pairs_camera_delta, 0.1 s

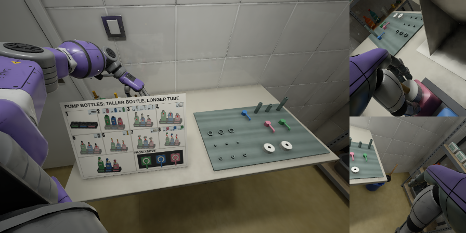R 542 123 87, 0 70 72, 60 -57 56, 96, tips 15 -12 123, 21 106 124, 4 106 125, -13 107 122. L -183 -76 676, -1 70 71, -98 -14 13, 46, tips 15 -16 125, 24 -76 125, 6 -78 125, -10 -43 56. Base. Head 37 46. Camera 557, 0 -70 -72

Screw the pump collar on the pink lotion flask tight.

R: position x=+0 y=+0 z=+0 | L: position x=+0 y=+0 z=-1 rotation rx=+0.2 ry=-16.2 rz=-16.6 grip=-1 thumb thumb_x=+0 thumb_y=-1 thumb_z=+0 index index_x=+0 index_y=+0 index_z=+0 middle middle_x=+0 middle_y=+0 middle_z=+0 ring ring_x=+0 ring_y=+1 ring_z=+3 | base forward=+0 left=+0 turn_left=+0.0
